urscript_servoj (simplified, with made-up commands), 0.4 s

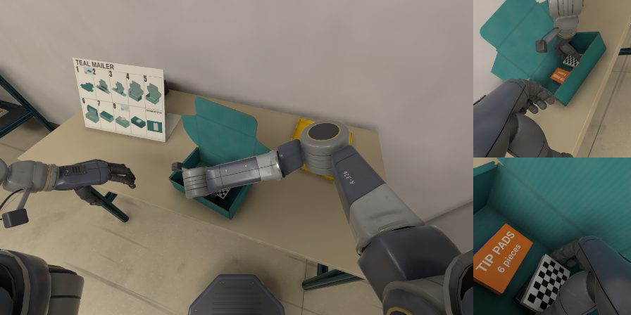R joints -8 75 -108 79 47 -91 126, 453 54 879, 0 0 -100, 87 -49 0, 91, tips 15 -7 124, 21 97 127, 4 101 125, -13 101 121, -28 100 105. L joints 104 75 -90 107 113 -70 -60, 354 336 1017, 7 -10 -99, -56 82 -12, 76, tips 15 -1 124, 21 -92 125, 4 -93 125, -13 -93 121, -28 -94 107. Torso joints 637. Base. Head 0 52. Camera 108 2 1491, 61 0 -79, 0 -100 0
right: servoj([-0.1423, 1.3086, -1.8840, 1.3770, 0.8117, -1.5887, 2.2063])
right: rq_move(13)
right: set_thumb([0.015, -0.007, 0.124])
right: set_index([0.021, 0.097, 0.127])
right: set_middle([0.004, 0.101, 0.125])
right: set_ring([-0.013, 0.101, 0.121])
right: set_little([-0.028, 0.100, 0.105])
left: servoj([1.8199, 1.3113, -1.5622, 1.8629, 1.9680, -1.2159, -1.0387])
left: rq_move(52)
left: set_thumb([0.015, -0.001, 0.124])
left: set_index([0.021, -0.092, 0.125])
left: set_middle([0.004, -0.093, 0.125])
left: set_ring([-0.013, -0.093, 0.121])
left: set_little([-0.028, -0.094, 0.107])
set_torso([0.637])
set_base([0.000, 0.000, 0.0000])
set_head([0.0001, 0.9067])

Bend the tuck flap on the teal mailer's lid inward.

right: servoj([-0.1123, 1.4094, -1.8174, 1.4699, 0.8923, -1.6724, 2.1680])
right: rq_move(11)
right: set_thumb([0.016, -0.008, 0.124])
right: set_index([0.021, 0.101, 0.125])
right: set_ring([-0.013, 0.102, 0.121])
right: set_little([-0.027, 0.101, 0.104])
left: servoj([1.8203, 1.3123, -1.5609, 1.8638, 1.9690, -1.2166, -1.0379])
left: set_little([-0.028, -0.094, 0.108])
set_base([0.000, 0.000, -0.0001])
